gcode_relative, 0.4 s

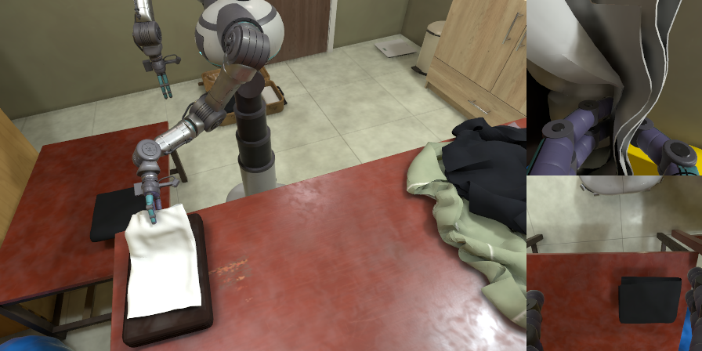R 253 -50 961, 0 0 -100, 0 100 0, 83, tips 0 -50 96, 8 49 97, -8 49 97. L 340 410 889, 7 91 -41, 3 41 91, 1, tips 0 9 98, 8 -4 98, -8 -3 98. Camera 167 888 1472, -14 -66 -74, -95 29 -8

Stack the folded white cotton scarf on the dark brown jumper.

T2 G91 G1 X-0.7 Y-10.0 Z-11.5 A0.0 B0.0 C0.0 S0.0
